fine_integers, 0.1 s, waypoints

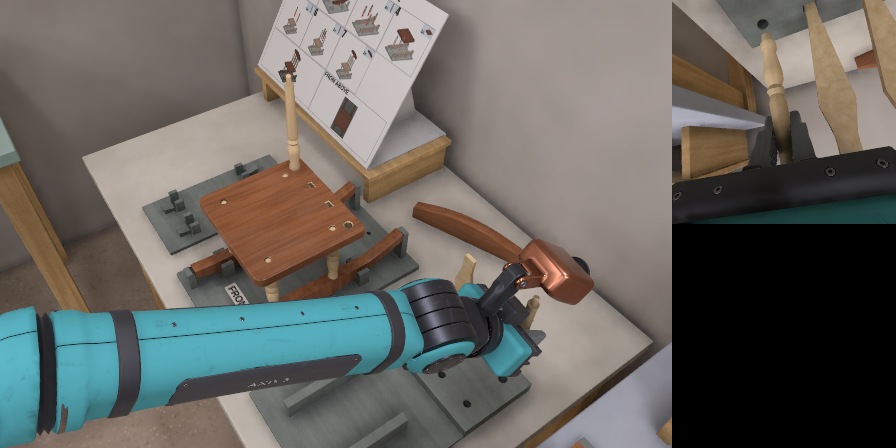R 837 -664 842, 64 -48 -61, 60 80 0, 15. Base. Camera 337 -621 1514, 61 30 -73, 44 -90 0
83662,-66393,84172,7125,21293,-3511,1543,0,0,0

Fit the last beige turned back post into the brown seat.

83063,-64838,88957,7119,21282,-3520,0,-19,9,1
